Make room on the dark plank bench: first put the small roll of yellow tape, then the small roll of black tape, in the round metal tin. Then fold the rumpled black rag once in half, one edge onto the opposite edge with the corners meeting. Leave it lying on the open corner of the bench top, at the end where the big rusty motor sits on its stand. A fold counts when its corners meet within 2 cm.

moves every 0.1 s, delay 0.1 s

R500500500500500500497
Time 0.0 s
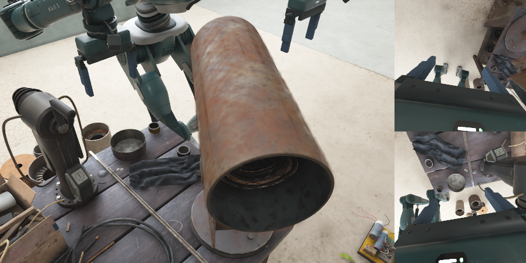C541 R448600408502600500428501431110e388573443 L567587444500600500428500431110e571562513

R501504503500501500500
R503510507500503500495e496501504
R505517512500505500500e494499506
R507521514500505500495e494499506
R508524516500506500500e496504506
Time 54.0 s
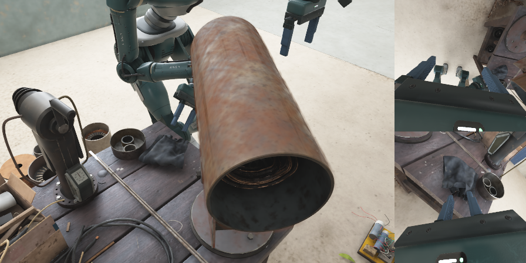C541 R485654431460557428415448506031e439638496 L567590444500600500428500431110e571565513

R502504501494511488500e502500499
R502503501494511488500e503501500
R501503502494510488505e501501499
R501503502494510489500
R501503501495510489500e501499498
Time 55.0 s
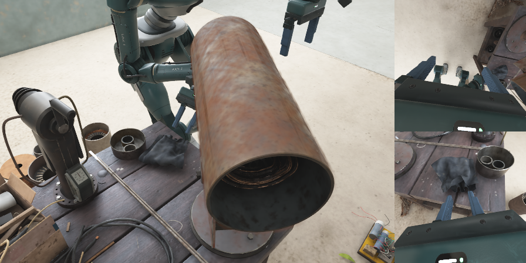C541 R486657433458559431410486542036e441638496 L567590444500600500428500431110e571565513

R501502501497507492505e500499498
R500502501497506493500
R500502500497505494500
R500502501498503497497
hold
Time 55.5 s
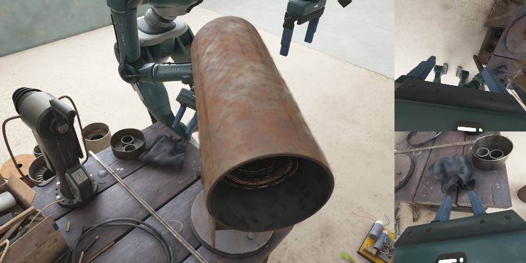C541 R486658433459560432415501552041e441638496 L567590444500600500428500431110e571565513

hold
hold
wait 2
R496503498500498500496
R492507496500497500500e489500506
R490508495500496500500e487500509
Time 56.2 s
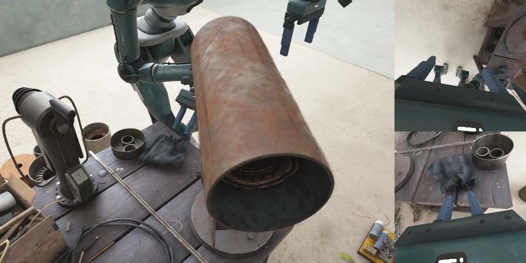C541 R485659432460560431414501551034e439638497 L567590444500600500428500431110e571565513

R492507495500495500500e488499508
R494505493500495500500e488499503
R494503492500495500500
R495501491
R496501492
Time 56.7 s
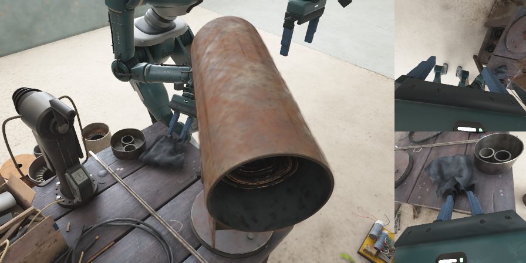C541 R481662429465560428410501544034e433637498 L567590444500600500428500431110e571565513

R497500492
R496500492
R496500492
R498501494
R499501496
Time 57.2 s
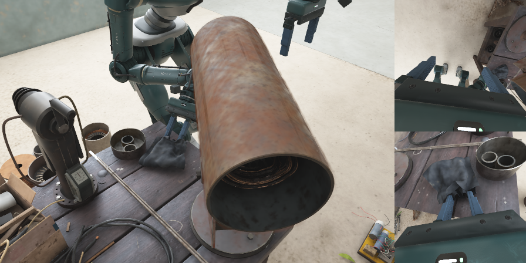C541 R480662425465560428410501544034e432637497 L567590444500600500428500431110e571565513

R499501497
R499500498
hold
hold
hold
R502500506
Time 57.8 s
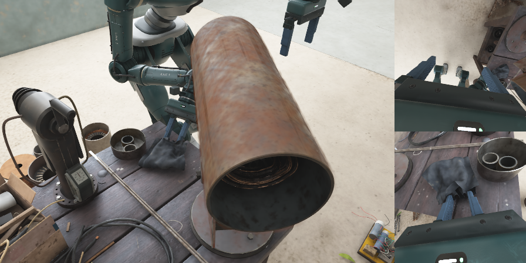C541 R479662424465560428410501544034e432637496 L567590444500600500428500431110e571565513

R504499512
R505497512502499499500
R504496509504497498504
R502491506507495497500
R501487505508495496500e494500496
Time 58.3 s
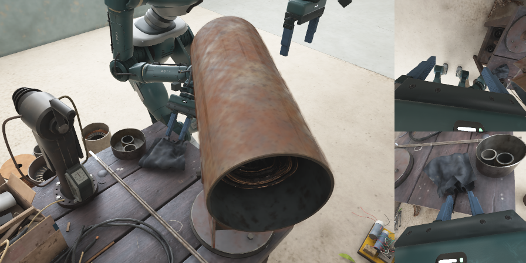C541 R481661429469564430409501541038e433637498 L567590444500600500428500431110e571565513

R501490502506497497497e490499481
R500496500e486497467
Re484494461
R500500500500500500500e486492461
Re489490461
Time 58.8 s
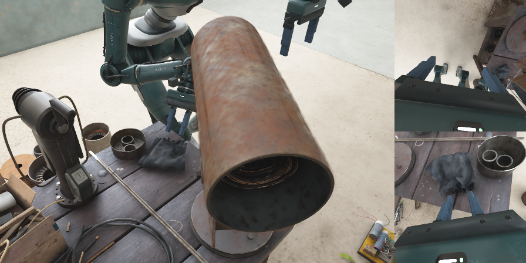C541 R481657429473569433407501538035e427636488 L567590444500600500428500431110e571565513

Re491489462
Re493487463
Re495487467
R500496500504498499500e495489476
R501490501509495497500
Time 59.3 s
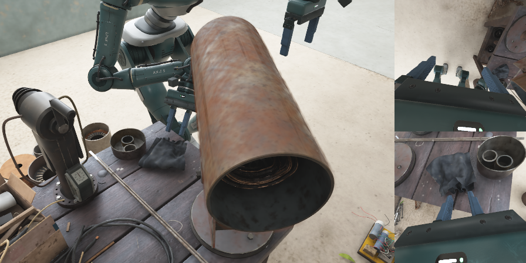C541 R481657429474569433407501537035e423630468 L567590444500600500428500431110e571565513

R500487500513495495500
R499489499515495495500
R499491496516495496500
R498492493516495496500
R497493492515496495500
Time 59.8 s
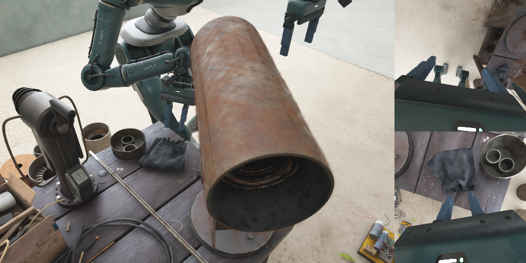C541 R481652429485585450404500529035e419627464 L567590444500600500428500431110e571565513

R497495492515496495500
R498497493515495496500
R499499494515495496500e496493489
R499500495514496496500e493489485
R499500495513497497500e493487483
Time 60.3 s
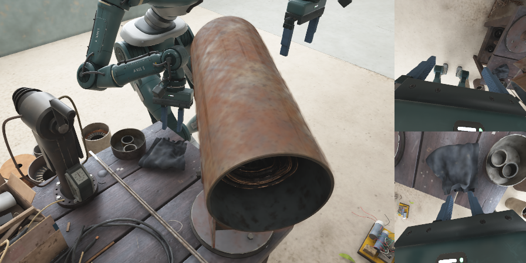C541 R480650425495597474402501521035e417625461 L567590444500600500428500431110e571565513

R499501497512497498500e494487484
R500502497511497498500e494487485
R500502498510497498500e495489487
R501502498509498498500e497491490
R501502499506499499500
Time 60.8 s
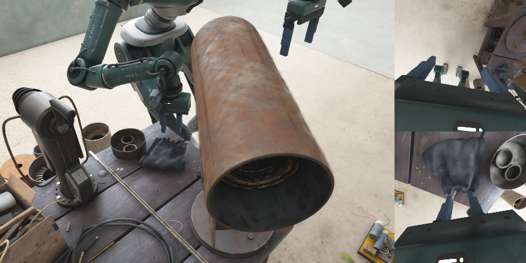C541 R480651424500600494401501516035e414618453 L567590444500600500428500431110e571565513

R500501500503499499500
hold
hold
R500505505500506501505e496498500
R499510510500512501500e493496500
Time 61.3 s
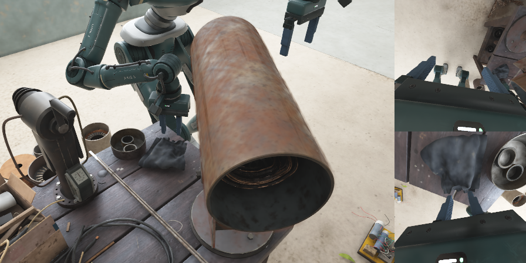C541 R480652424501600499401501515035e414617452 L567590444500600500428500431110e571565513

R500513509500515500500e492496500
R500512505500514500497e494496499
R500512501500509500500e496498499
R500512500
R501511500
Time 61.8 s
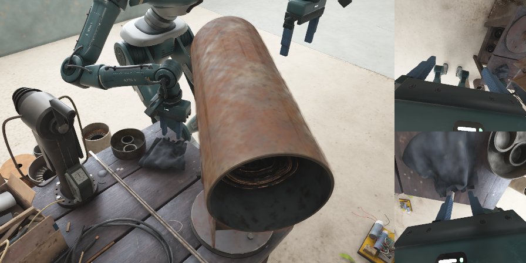C541 R480658427500600498407501536037e411615451 L567590444500600500428500431110e571565513

R501510500
R500509499
R499508499
R499506497
R498504496
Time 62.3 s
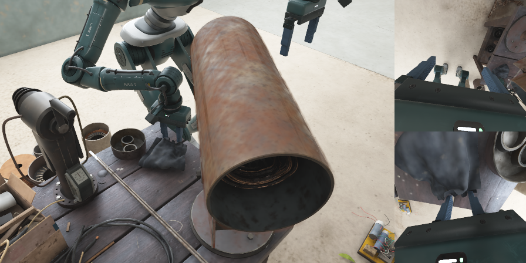C541 R480663426500600498406501535037e411616452 L567590444500600500428500431110e571565513

R499503497
R499503498
R500504499
R500504499
R500504500
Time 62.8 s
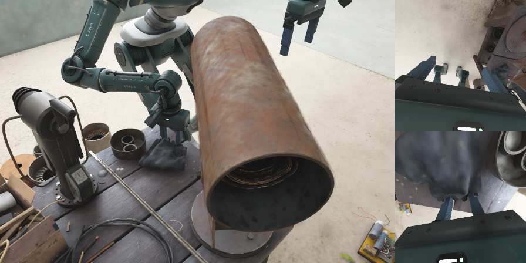C541 R480665425500600498406501535037e410616453 L567590444500600500428500431110e571565513

R499504500
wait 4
R500501500
hold
R500502500
hold
hold
R501502501500497500505
R502502501500494500510
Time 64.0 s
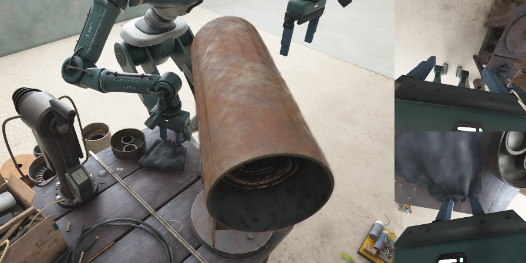C541 R480666425500600498406501535037e410617453 L567590444500600500428500431110e571565513

R502502501500494500500
R502502501500494500505
R503502501500495500500
R503502500500495500505
R503502500501495499500
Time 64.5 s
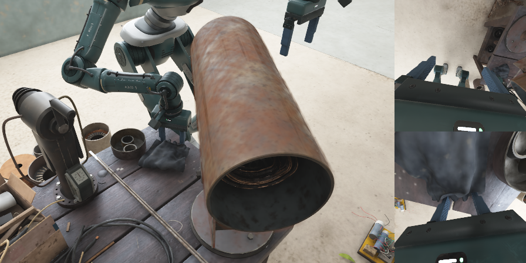C541 R481666425500600498403501526056e411616452 L567590444500600500428500431110e571565513

R503502501501496500505
R503502501500497500500
R503502501500496500505
R502503501
R503503501500498500505
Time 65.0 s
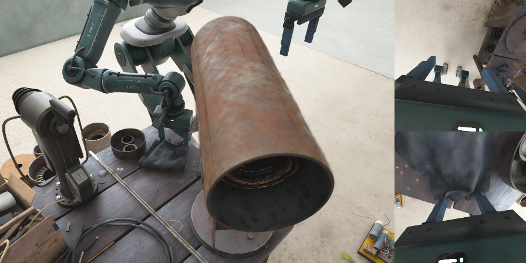C541 R482666426500600498402501519067e412616451 L567590444500600500428500431110e571565513

R503502501500498500500
R503502501501498500505
R503502500
R503502500500499500505
R503502500
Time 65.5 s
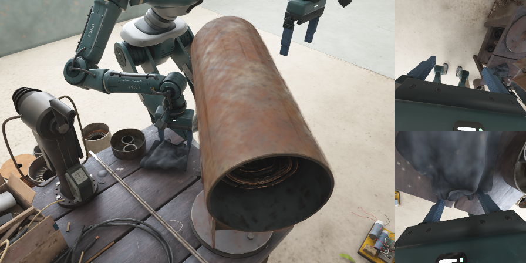C541 R483666426500600498401501517081e413616451 L567590444500600500428500431110e571565513

hold
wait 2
R501501500
R501500500
R501499501
R500498501
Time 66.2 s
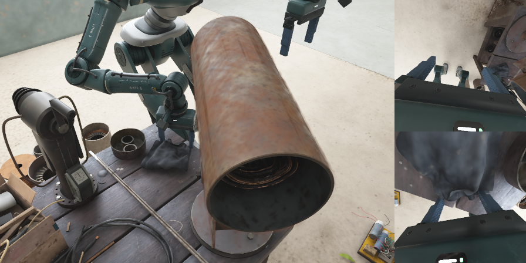C541 R484666425500600498401501516082e414617451 L567590444500600500428500431110e571565513

R500497500
R500496500
R500495500
R500494501
R500491502
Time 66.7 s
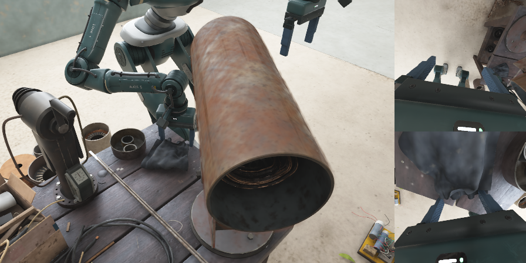C541 R484664426500600498401501516082e414616450 L567590444500600500428500431110e571565513

R501488503
R501485502
R501483501
R500481500e499490490
R500481501e497485487
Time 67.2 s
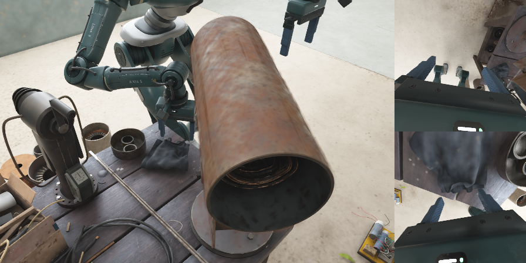C541 R484657427500600498401501516082e414615449 L567590444500600500428500431110e571565513

R500487501e497489490
hold
hold
hold
R499500500499497500497
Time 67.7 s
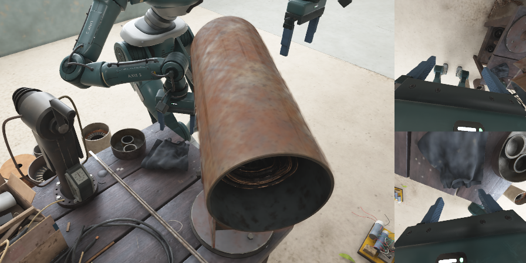C541 R484652427500600498401501516082e413611445 L567590444500600500428500431110e571565513

R498500500497494501493
R497500501495492502500
R497500501495491502497
R497500501495490502500
R496500501494489502495
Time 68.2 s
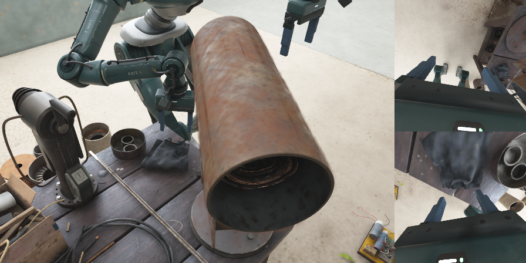C541 R483652427499600492400499504072e412610445 L567590444500600500428500431110e571565513

R496499501494489503500
R496499501494488503496
R497499501493488503500
R497500501493487503494
R498500501493486503500
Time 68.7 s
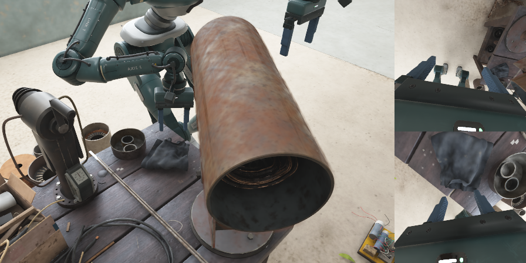C541 R481652428497598479402493483059e410608444 L567590444500600500428500431110e571565513

R498499501492486503495
R498499501492486503500
R498499500492485503494
R498499499492485503500
R499499500492485504497
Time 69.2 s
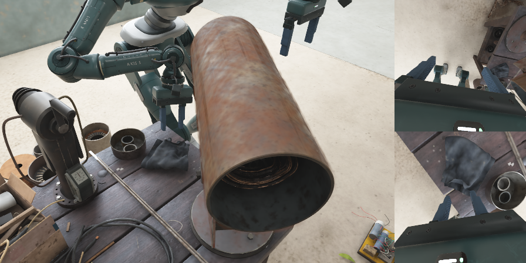C541 R480651428499594465410484460046e408605443 L567590444500600500428500431110e571565513

R499500500492486506500
R499499499492487508496
R499500499492487510500
R500500500492488511497
R500500501492488511500
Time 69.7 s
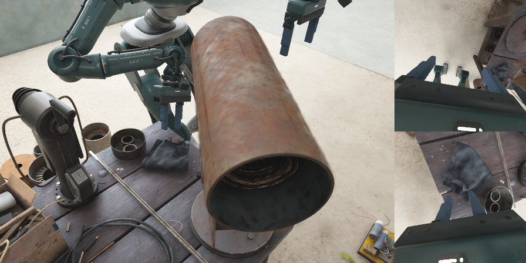C541 R480651427496587450427463442036e409605442 L567590444500600500428500431110e571565513

R500501502493488511497
R500501501493488511500
R501501500493489510497
R502502501493489510500
R501503502493489510497
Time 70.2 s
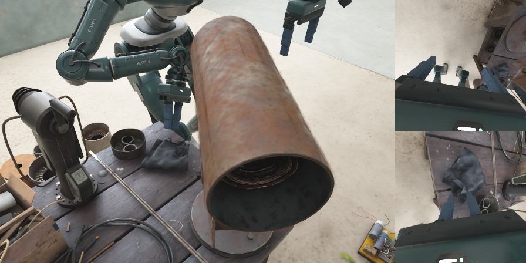C541 R480651428493579439447445435030e413606441 L567590444500600500428500431110e571565513

R502502501493489510500
R502502501493490510497
R503502502494490509500
R503502502494491508500
R503502501494491508500
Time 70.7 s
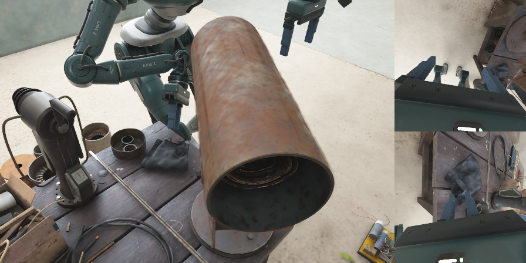C541 R482652429492569428473429435024e417609441 L567590444500600500428500431110e571565513

R503502501495491508496
R503501502495492507500
R503502502495493506500
R503502502496494506500
R502502502497494506500
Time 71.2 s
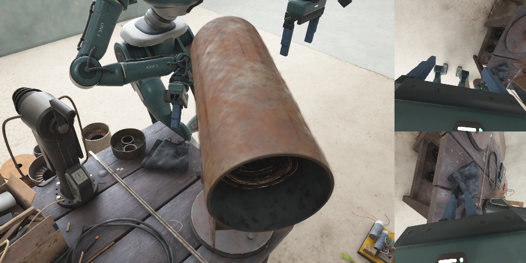C541 R483653429495561421491421439020e420610441 L567590444500600500428500431110e571565513

hold
R500500500499499501503
hold
hold
R500500500500500500495
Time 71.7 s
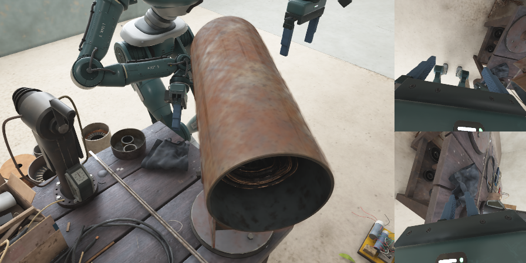C541 R484653430495559420495420441023e421610441 L567590444500600500428500431110e571565513

hold
hold
R498498491500500500509
R495497483e492486492
R495500482
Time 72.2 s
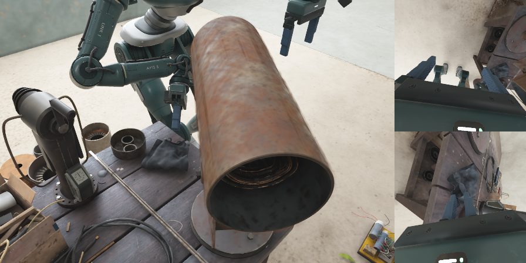C541 R483653427495559420495419441018e420610440 L567590444500600500428500431110e571565513

R498505487
R500507490
R499507490
R499506491
R499506493
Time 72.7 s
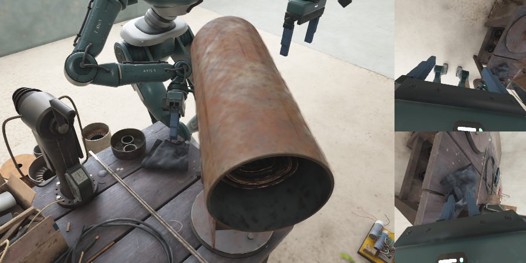C541 R482655421495559420495419441027e418606438 L567590444500600500428500431110e571565513

R499505493
R499505493
R500504494
R500504495
R500503496
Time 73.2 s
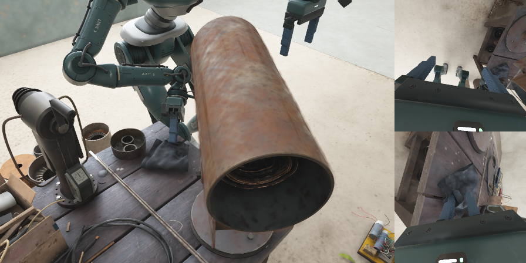C541 R482658417495559420495420441027e417605438 L567590444500600500428500431110e571565513

R500502497
hold
R500500499
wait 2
R500501501500500500493
R500502502
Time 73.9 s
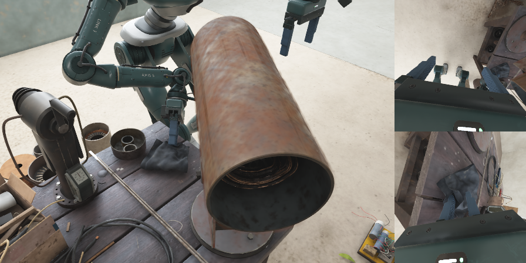C541 R482659416495559420495420441027e417605438 L567590444500600500428500431110e571565513

R500502503500500500491
R500502503500500500491
R501502503500500500493
R500502503500500500495
R500502502
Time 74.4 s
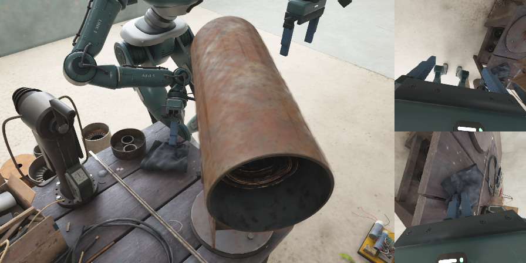C541 R482660417495559420495419441007e417606439 L567590444500600500428500431110e571565513

R500502501500500500497
hold
R500500501
hold
R500500500
hold
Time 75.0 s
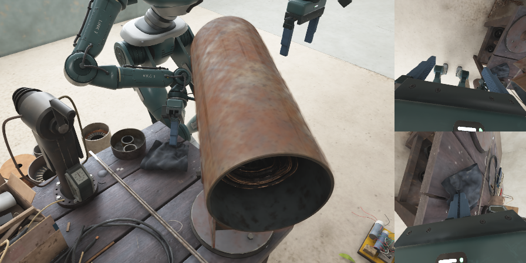C541 R482660418495559420495419441002e418606439 L567590444500600500428500431110e571565513

hold
R500498501
R499496502500501500500
R499495503500502500500
R499495505500503500500
R498497506500503500500
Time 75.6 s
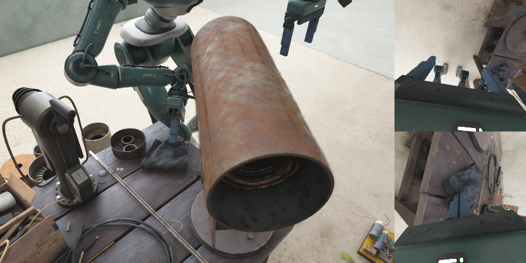C541 R482659419494559420494420441002e418606439 L567590444500600500428500431110e571565513

R498498506500503500500
R498500505500503500500
R499501505500503500500
R499502503500503500500
R500502502
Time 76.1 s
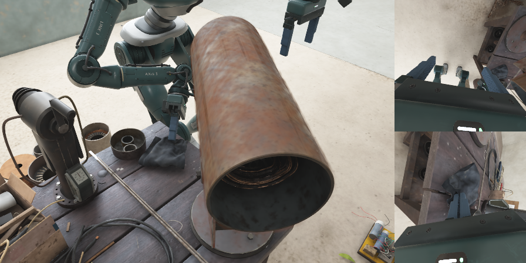C541 R481658422489560420491420441002e419609440 L567590444500600500428500431110e571565513

R500502501500501500500
hold
R500500500
hold
R500499500
R500497499501500500500
R501494498502500500500
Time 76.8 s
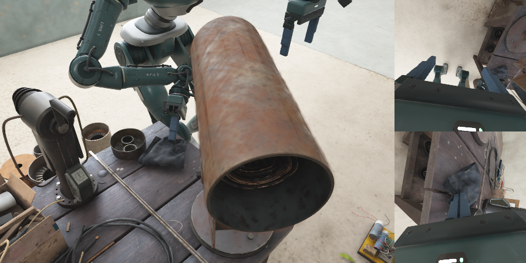C541 R481659422488560421490420441002e419609440 L567590444500600500428500431110e571565513

R501492498502500499500
R500491499503500499500
R499490499503500500500
R499490498503500500500
R500490498504500499500
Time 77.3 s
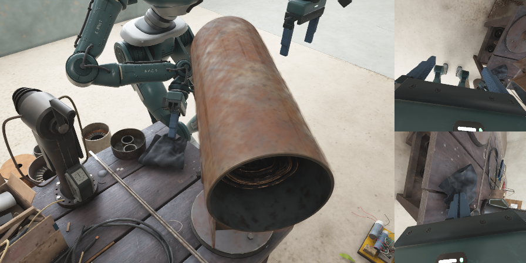C541 R481655422489563423490422438002e418607439 L567590444500600500428500431110e571565513

R500489497504501499500
R499488496505502499500
R499489496505502499500
R498490495504501499500
R498490495504501499500
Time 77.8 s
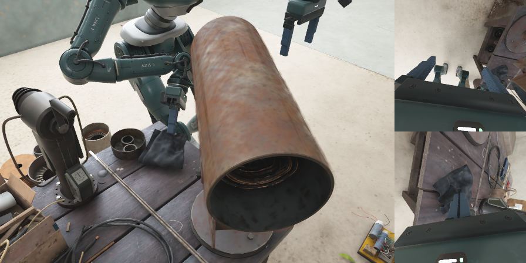C541 R480649420489569429487428432002e416603437 L567590444500600500428500431110e571565513

R497490495504501499500
R498491496504501500500
R498493496503501500500
R499495496503501500500
R499497497
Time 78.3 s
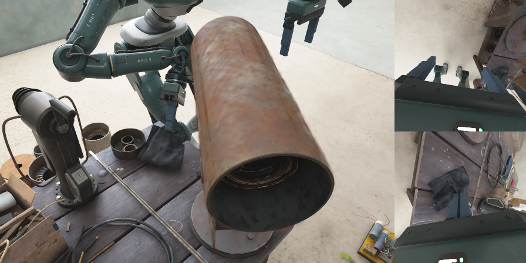C541 R479644417488574434485433427002e414599435 L567590444500600500428500431110e571565513

hold
hold
R500500501
hold
R501502502499500500500
R501504504498501500500
